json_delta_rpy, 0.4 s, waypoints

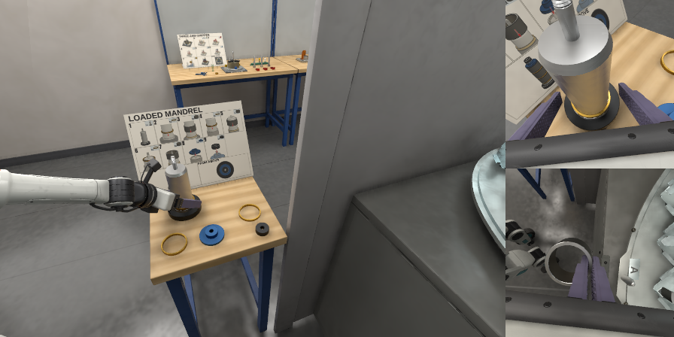R 351 -364 256, 20 20 -96, 65 -76 -2, 7. L 568 490 47, 71 2 -70, 3 -100 -1, 108. Base. Camera 149 37 588, 73 34 -59, 42 -91 0

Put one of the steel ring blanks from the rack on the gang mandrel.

{"right": {"position": {"x": 39.1, "y": 144.0, "z": -34.2}, "rotation": {"roll": 1.2, "pitch": 5.8, "yaw": -6.3}, "grip": 0.00}, "left": {"position": {"x": -82.0, "y": -32.4, "z": 19.9}, "rotation": {"roll": 0.5, "pitch": 0.6, "yaw": -10.4}}, "base": {"forward": -0.1, "left": 0.0, "turn_left": 0.0}}
